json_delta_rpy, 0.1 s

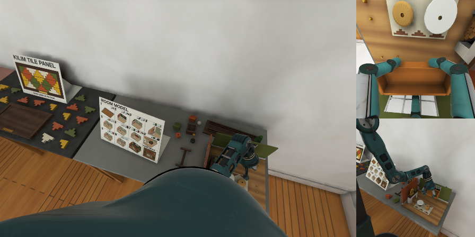R 442 -246 110, 23 -5 -97, 48 88 7, 78, tips 0 -45 152, 36 21 151, -49 28 152. Base. Camera 98 17 922, 54 13 -83, 24 -97 0

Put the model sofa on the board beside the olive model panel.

{"arm": {"position": {"x": 1.2, "y": -1.8, "z": -13.1}, "rotation": {"roll": 1.1, "pitch": 1.3, "yaw": -0.6}, "grip": 0.43}}
